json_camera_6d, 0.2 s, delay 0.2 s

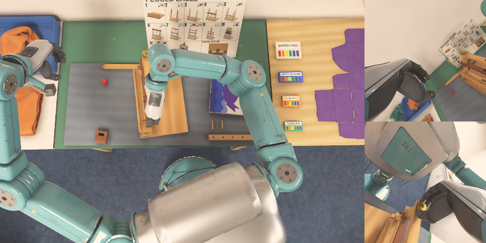R -98 -27 839, -22 19 96, -13 97 -23, 20, tips 15 30 123, 23 65 125, 6 64 125. L -339 -147 681, -1 18 98, -5 98 -18, 33, tips 15 -23 125, 24 -70 125, 7 -71 126. Base. Camera 1154, 0 -18 -98
{"right": {"position": [-0.098, -0.027, 0.839], "rotation": [0.968, 0.170, 0.186, -0.127, 0.966, -0.226], "gripper": 0.020, "thumb": [0.015, 0.030, 0.123], "index": [0.023, 0.065, 0.125], "middle": [0.006, 0.064, 0.125]}, "left": {"position": [-0.339, -0.147, 0.681], "rotation": [0.999, 0.049, -0.002, -0.048, 0.983, -0.176], "gripper": 0.033, "thumb": [0.015, -0.023, 0.125], "index": [0.024, -0.070, 0.125], "middle": [0.007, -0.071, 0.126]}, "base": [0.000, 0.000, 0.000]}

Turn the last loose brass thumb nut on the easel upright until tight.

{"right": {"position": [-0.097, -0.026, 0.839], "rotation": [0.897, 0.426, 0.116, -0.386, 0.884, -0.264], "gripper": 0.001, "thumb": [0.018, 0.057, 0.113], "index": [0.022, 0.050, 0.121], "middle": [0.005, 0.050, 0.119]}, "left": {"position": [-0.339, -0.147, 0.681], "rotation": [0.999, 0.049, -0.001, -0.048, 0.983, -0.176], "gripper": 0.033, "thumb": [0.016, -0.023, 0.125], "index": [0.024, -0.071, 0.125], "middle": [0.007, -0.071, 0.126]}, "base": [0.000, 0.000, 0.000]}
